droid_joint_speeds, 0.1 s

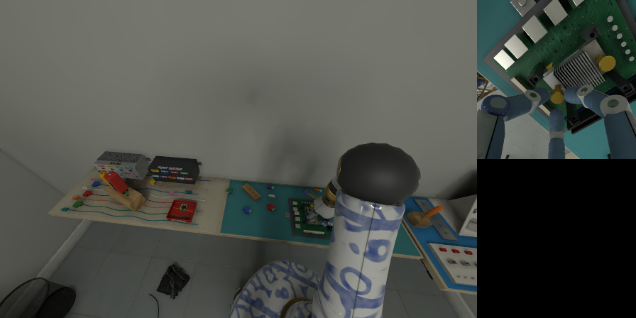R joints -24 30 -28 122 24 34 29, 444 3 64, 0 0 -100, 64 -77 0, 22, tips 0 -19 147, 17 9 146, -16 10 147. Torso joints 579. Base. Head 25 45. Camera 13 186 754, 64 30 -71, 42 -91 0

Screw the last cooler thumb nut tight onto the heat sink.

[0.41, -0.08, 0.51, 0.00, -0.51, -0.10, -1.63, 0.85, 0.000, 0.000, 0.000, 0.000, 0.000, 0.000, 0.000, 0.000, 0.000, 0.000, 0.000, 0.000, 0.00, 0.00, 0.00]
